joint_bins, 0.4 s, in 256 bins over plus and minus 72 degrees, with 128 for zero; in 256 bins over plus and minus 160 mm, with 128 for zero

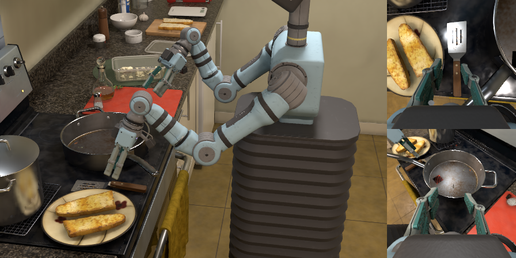R joints 42 -3 111 36 -111 -24, 504 -67 187, 49 58 -65, 78 -63 2, 58. L joints 45 12 87 2 -111 -7, 540 312 82, 36 15 -92, 0 -99 -16, 42. Torso joints 382. Camera 67 1726 1025, 14 -87 -48, -99 -16 0

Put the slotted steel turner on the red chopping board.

128 128 128 128 128 128 124 132 128 120 131 128 129 90 128
